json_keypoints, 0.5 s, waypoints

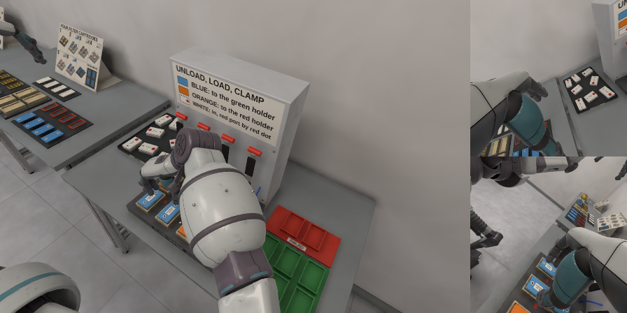R 505 -250 200, -1 0 -100, 0 100 0, 62, tips 21 17 153, 30 99 155, 6 99 155. L 559 271 440, 0 0 -100, -100 0 0, 119, tips 21 14 152, 30 -130 154, 6 -130 154. Base. Camera 191 -591 795, 66 26 -70, 42 -91 6
{"right": {"points": [505.6, -250.3, 320.1, 504.8, -291.2, 200.1, 505.0, -209.3, 200.1], "thumb": [21.3, 17.1, 153.3], "index": [30.0, 99.5, 154.6], "middle": [5.8, 99.4, 154.6]}, "left": {"points": [559.2, 271.2, 559.6, 489.4, 271.0, 439.8, 628.4, 271.0, 439.4], "thumb": [21.4, 13.5, 151.9], "index": [29.9, -129.6, 153.6], "middle": [5.8, -130.1, 154.5]}, "base": [0.0, 0.0, 0.000]}

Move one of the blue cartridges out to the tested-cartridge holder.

{"right": {"points": [502.7, -251.2, 322.3, 502.1, -292.3, 202.3, 502.2, -210.2, 202.3], "thumb": [21.3, 16.9, 153.3], "index": [29.7, 99.8, 154.6], "middle": [5.8, 99.6, 154.5]}, "left": {"points": [555.5, 271.3, 560.8, 486.0, 271.4, 440.9, 625.0, 271.4, 440.8]}, "base": [45.8, -9.5, -0.139]}
